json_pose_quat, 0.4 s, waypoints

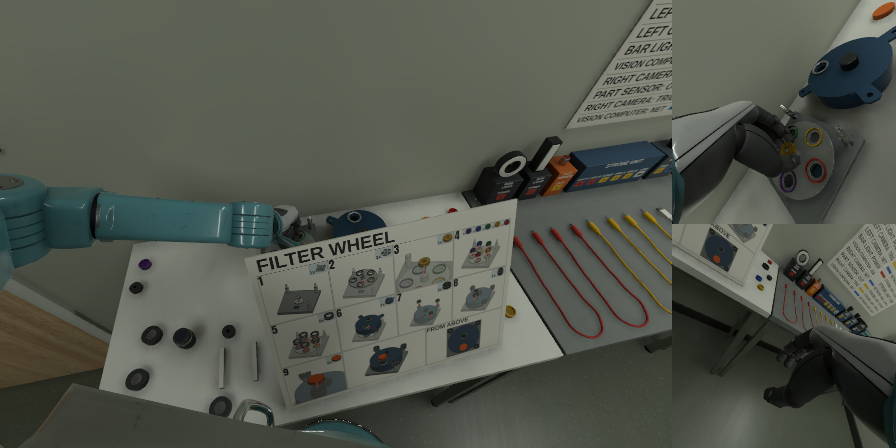R 142 -466 86, 0 0 -100, 100 0 0, 44, tips 15 17 124, 24 76 126, 7 77 125. L 485 186 49, 0 1 -100, -100 -3 0, 17, tips 17 -31 124, 24 -63 125, 6 -64 125. Base. Head 10 52. Camera 122 13 617, 60 11 -79, 18 -98 0
{"right": {"position": [0.142, -0.466, 0.086], "rotation": [0.001, 0.707, 0.707, 0.002], "gripper": 0.044, "thumb": [0.015, 0.017, 0.124], "index": [0.024, 0.076, 0.126], "middle": [0.007, 0.077, 0.125]}, "left": {"position": [0.485, 0.186, 0.049], "rotation": [0.002, -0.717, 0.697, 0.005], "gripper": 0.017, "thumb": [0.017, -0.031, 0.124], "index": [0.024, -0.063, 0.125], "middle": [0.006, -0.064, 0.125]}, "base": [0.000, 0.000, 0.000], "head": [0.181, 0.909]}

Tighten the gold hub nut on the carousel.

{"right": {"rotation": [0.001, 0.707, 0.707, 0.001], "thumb": [0.015, 0.018, 0.124]}, "left": {"position": [0.486, 0.187, 0.049], "rotation": [-0.004, -0.425, 0.905, 0.003], "gripper": 0.003, "thumb": [0.016, -0.040, 0.122], "index": [0.023, -0.060, 0.124], "middle": [0.007, -0.060, 0.123]}}
